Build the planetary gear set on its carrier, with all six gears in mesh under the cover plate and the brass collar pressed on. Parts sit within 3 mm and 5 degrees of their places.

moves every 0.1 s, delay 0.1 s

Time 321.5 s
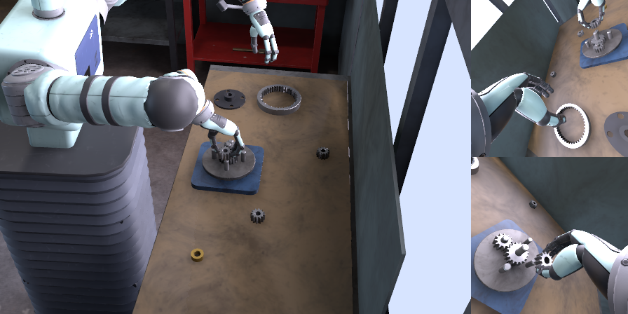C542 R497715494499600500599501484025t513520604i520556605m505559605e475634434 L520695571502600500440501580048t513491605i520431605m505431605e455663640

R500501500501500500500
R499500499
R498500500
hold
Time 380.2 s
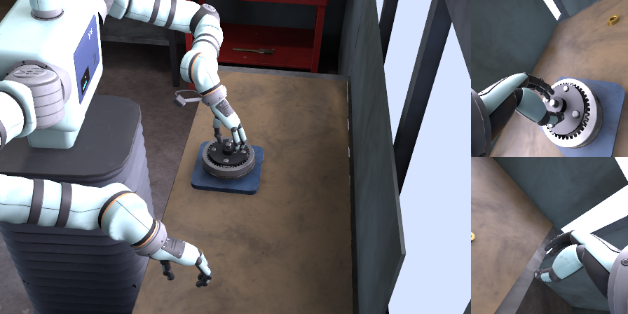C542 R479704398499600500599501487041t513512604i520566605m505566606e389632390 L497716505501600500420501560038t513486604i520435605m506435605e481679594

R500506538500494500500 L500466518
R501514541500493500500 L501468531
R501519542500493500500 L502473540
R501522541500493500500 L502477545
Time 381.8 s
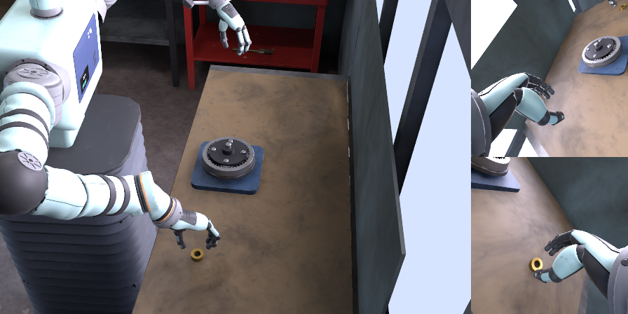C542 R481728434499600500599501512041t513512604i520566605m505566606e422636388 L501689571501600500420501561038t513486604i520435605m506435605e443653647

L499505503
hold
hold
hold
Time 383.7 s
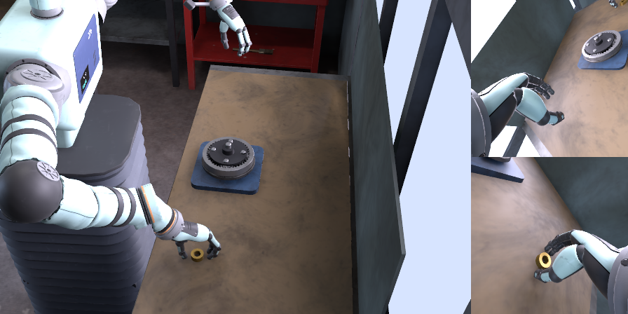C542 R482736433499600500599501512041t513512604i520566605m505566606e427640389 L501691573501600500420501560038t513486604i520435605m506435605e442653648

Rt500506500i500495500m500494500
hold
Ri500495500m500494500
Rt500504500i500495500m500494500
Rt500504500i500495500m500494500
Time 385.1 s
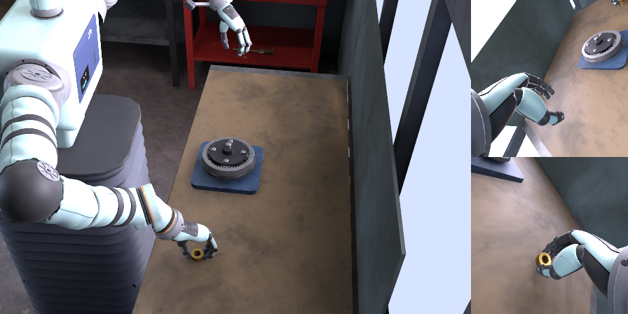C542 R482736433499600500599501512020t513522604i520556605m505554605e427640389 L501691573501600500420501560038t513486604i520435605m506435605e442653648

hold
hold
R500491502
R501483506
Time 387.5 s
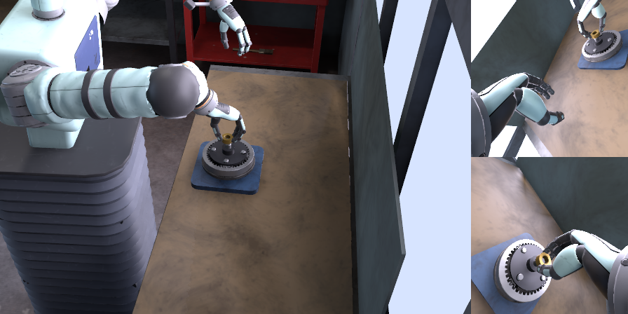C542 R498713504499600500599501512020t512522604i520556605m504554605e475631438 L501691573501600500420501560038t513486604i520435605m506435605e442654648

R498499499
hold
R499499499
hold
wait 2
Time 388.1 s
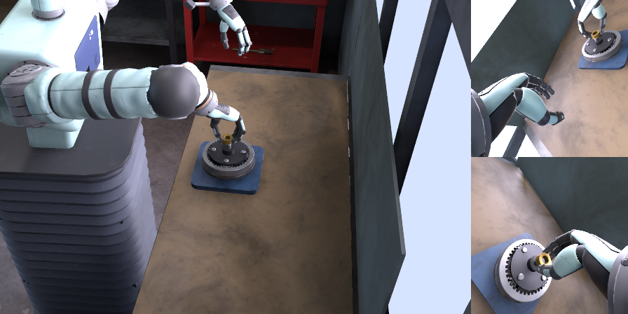C542 R498713504499600500599501512020t512522604i520556605m504554605e475631438 L501691573501600500420501560038t513486604i520435605m506435605e442654648

hold
R499498498
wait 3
R499501500
R500503500
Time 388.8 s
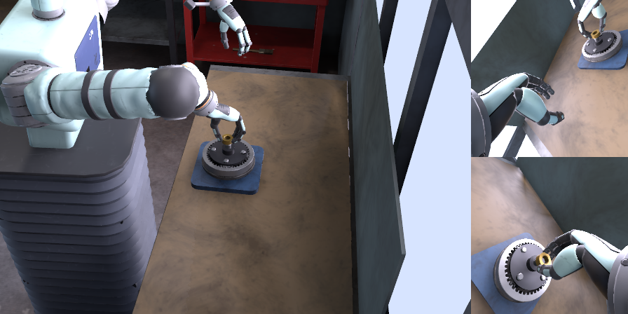C542 R498713504499600500599501512020t512522604i520556605m504554605e475631437 L501691573501600500420501560038t513486604i520435605m506435605e442653648

R500503499
R499503498
R498503499t500523492
R499502499
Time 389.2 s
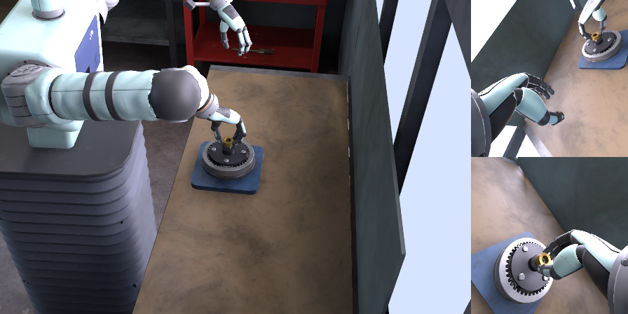C542 R498715504499600500599501512020t512522604i520556605m504554605e476633438 L501691573501600500420501560038t513486604i520435605m506435605e442654648

R499502499
R499503499
R499502500
R498500499
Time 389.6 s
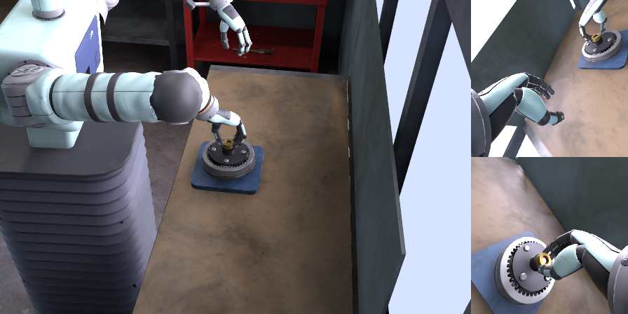C542 R498717504499600500599501512020t511522604i520555605m504554606e476634438 L501691573501600500420501560038t513486604i520435605m506435605e442654648

R498499499
hold
Rt503523492
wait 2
R499500499
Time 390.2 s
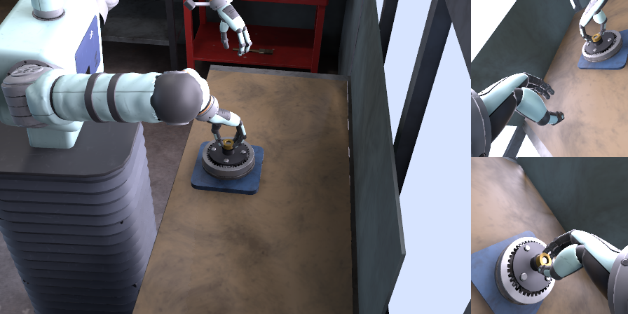C542 R498717504499600500599501512020t510523604i520555605m504554606e476634438 L501691573501600500420501560038t513486604i520435605m506435605e442653648

R499502499
R498502499
R498502499
R498503499t504523492i498487496
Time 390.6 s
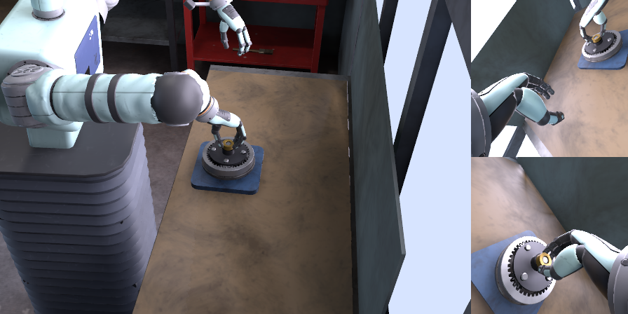C542 R498717504499600500599501512020t510523604i520555605m504554606e476635438 L501691573501600500420501560038t513486604i520435605m506435605e442653648

R498504499
R498504499
hold
R498502499
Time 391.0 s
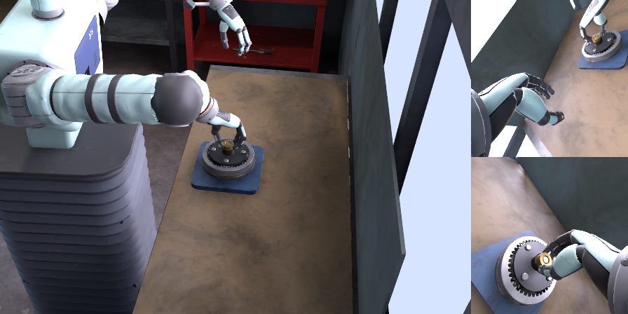C542 R498718504500600500599500512020t511522604i520555605m504554606e477635438 L501691573501600500420501560038t513486604i520435605m506435605e442654648

R498500499
R498499499
R498498499
R498497500
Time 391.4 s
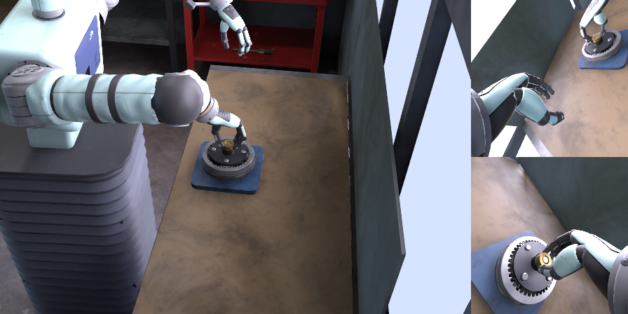C542 R498718504499600500599501512020t511522604i520555605m504554606e476635438 L501691573501600500420501560038t513486604i520435605m506435605e442654648

Rt505523492
hold
R498497499
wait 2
Rt502512497i499493498m501493497
Rt500501500i500499500m500499500
Rt500499500i500501500m500501500
Rt500499500i500502500m499501500
Rt500498500i500502500m500502500
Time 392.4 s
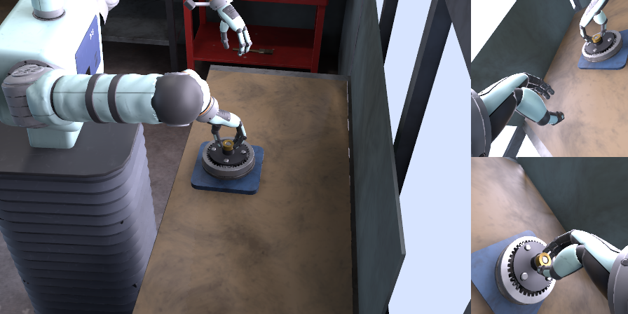C542 R498717504499600500599501512024t511521604i520558606m504556606e476635438 L501691573501600500420501560038t513486604i520435605m506435605e442653648

Rt500497500i500502500m500502500
R499499499t501493500i499507500m500508499
Rt501495500m501508499
Ri500503500m501505499
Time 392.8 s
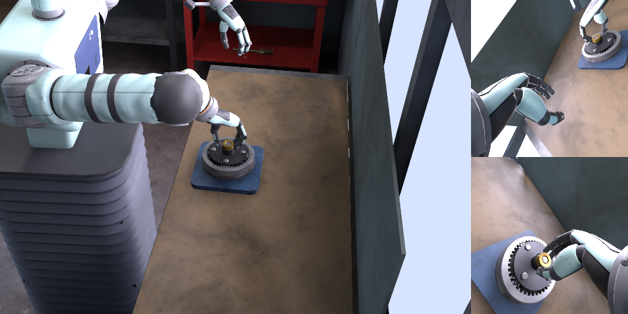C542 R498717504499600500599501512033t512516604i520563606m504562606e476635438 L501691573501600500420501560038t513486604i520435605m506435605e442653648

Rt501499500
R499495499
R499489499
R498481496
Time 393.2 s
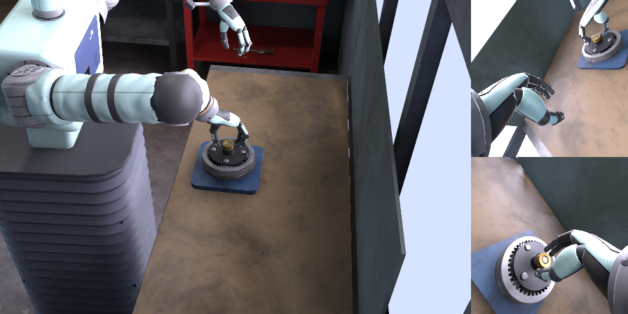C542 R498716504499600500599501512037t512515604i520564606m505565605e476633437 L501691573501600500420501560038t513486604i520435605m506435605e442654648

R498474492
R498469485
R499467477
R499468471e476478470
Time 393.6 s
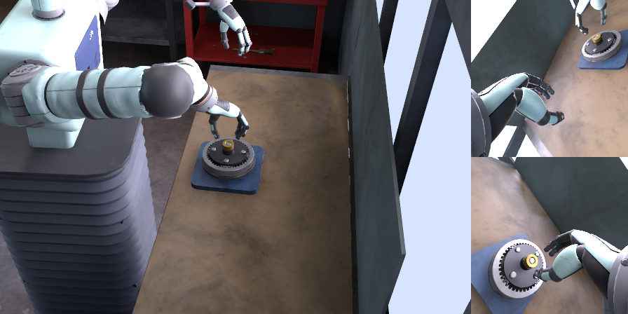C542 R498705499499600500599501512037t513515604i520564606m505565605e469624429 L501691573501600500420501560038t513486604i520435605m506435605e442653648

R497470467e472481467
R496473464e468487465
R497477462e466493464
R498483464e468498468
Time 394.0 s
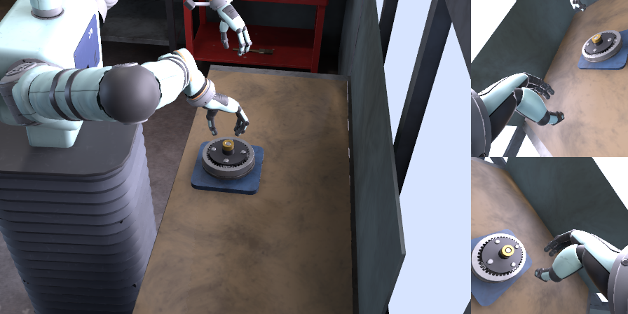C542 R497693484499600500599501512037t513515604i520564606m505565605e455618413 L501691573501600500420501560038t513486604i520435605m506435605e442654648

R498492469e474502475
R498501478e484506483 L499499500
R499505488e494505492
R499506495
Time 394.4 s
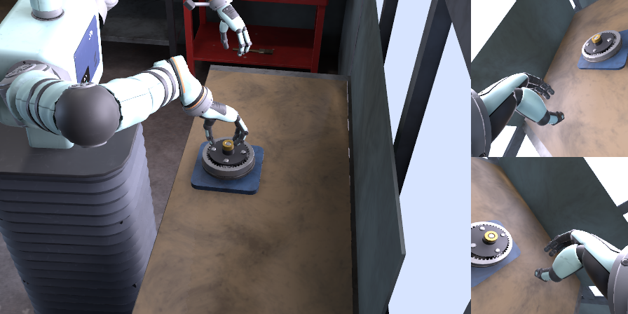C542 R496690473499600500599501512037t513515604i520564606m505565605e447620405 L501691573501600500420501560038t513486604i520435605m506435605e442653648

hold
hold
hold
hold
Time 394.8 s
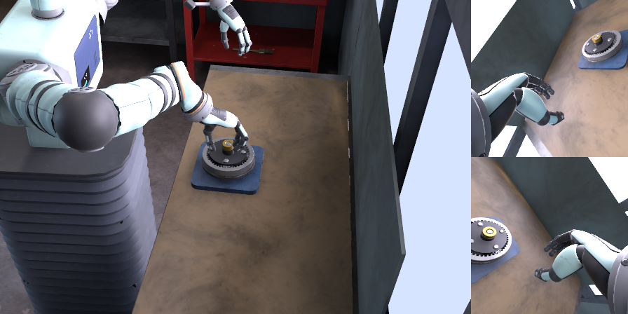C542 R496692472499600500599501512037t513515604i520564606m505565605e447620405 L501691573501600500420501560038t513486604i520435605m506435605e442653648

hold
hold
hold
hold
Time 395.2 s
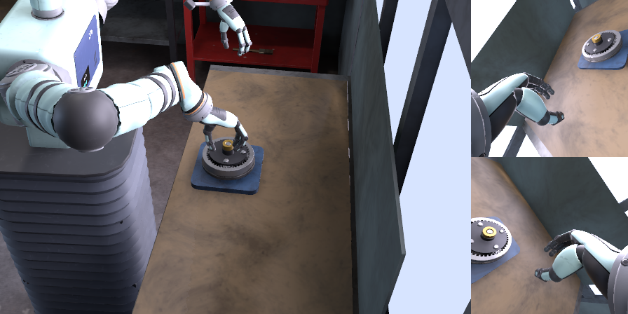C542 R496692472499600500599501512037t513515604i520564606m505565605e447620405 L501691573501600500420501560038t513486604i520435605m506435605e442653648

hold
hold
hold
hold
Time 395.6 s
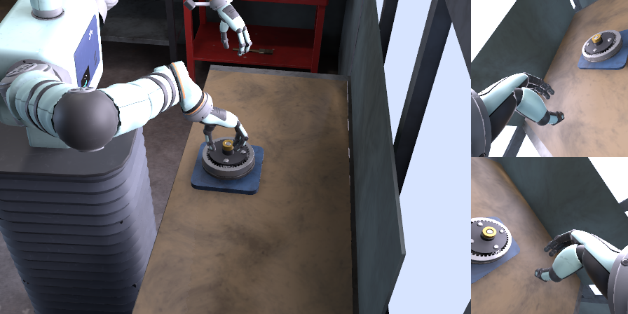C542 R496692472499600500599501512037t513515604i520564606m505565605e447620405 L501691573501600500420501560038t513486604i520435605m506435605e442653648

done
